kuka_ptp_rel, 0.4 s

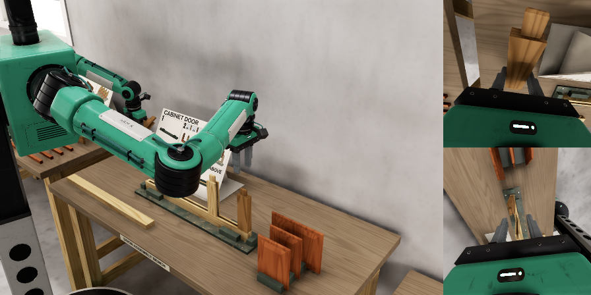R joints 55 66 -57 107 -103 95 -69, 534 -401 1100, -1 0 -100, -96 -27 1, 42. L joints 59 66 -91 109 63 -66 64, 479 377 927, 6 3 -100, 25 -97 -2, 43. Torso joints 820. Base. Camera -114 -1390 1775, 45 77 -46, 86 -52 -3

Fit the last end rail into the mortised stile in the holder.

L: PTP_REL {A1 -5.91, A2 -3.94, A3 -1.89, A4 13.63, A5 -29.85, A6 -5.27, A7 25.00}
L: GRIP(33.4)
